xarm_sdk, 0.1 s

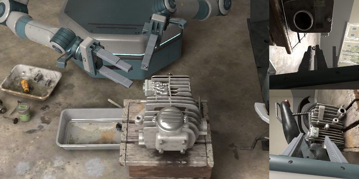R 674 104 426, 49 87 -11, -18 -2 -98, 71. L 582 153 396, 95 -19 -24, 27 13 95, 13. Camera 1623 244 1313, -71 -9 -70, -9 100 -3
right.set_servo_cartesian([674.1, 104.5, 426.4, -96.3, 8.5, -30.3])
right.set_gripper_position(475)
left.set_servo_cartesian([582.4, 153.2, 395.9, 104.2, 9.9, 81.2])
left.set_gripper_position(86)

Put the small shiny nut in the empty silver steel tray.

right.set_servo_cartesian([645.9, 54.1, 443.2, -95.9, 8.5, -30.3])
right.set_gripper_position(501)
left.set_servo_cartesian([568.9, 107.5, 357.3, 110.5, -5.1, 66.4])
left.set_gripper_position(0)
